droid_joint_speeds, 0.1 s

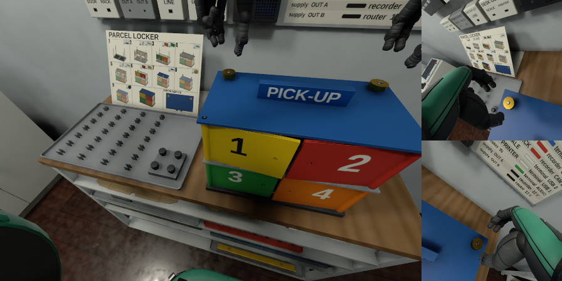R joints 145 55 -112 106 92 -75 49, 530 -207 350, 0 0 -100, 100 1 0, 50, tips 15 14 124, 24 80 126, 6 80 125, -10 40 66, -22 39 60. L joints 147 21 -116 92 100 -97 108, 518 92 349, 0 0 -100, -66 -75 0, 50, tips 15 -14 124, 24 -80 125, 7 -79 125, -10 -40 66, -21 -39 60. Torso joints 231. Base. Head 15 40. Camera 149 20 479, 64 21 -74, 26 -96 -4

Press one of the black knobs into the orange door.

[-0.06, -0.02, -0.02, -0.08, 0.00, 0.05, -0.06, 0.48, 0.000, 0.000, 0.000, 0.000, 0.000, 0.000, 0.000, 0.000, 0.000, 0.000, 0.000, 0.000, 0.000, 0.000, 0.000, -0.06, -0.08, -0.02, -0.12, -0.01, 0.01, -0.04, 0.47, 0.000, 0.000, 0.000, 0.000, 0.000, 0.000, 0.000, 0.000, 0.000, 0.000, 0.000, 0.000, 0.000, 0.000, 0.000, 0.001, -0.182, 0.054, 0.03, 0.00, 0.00]
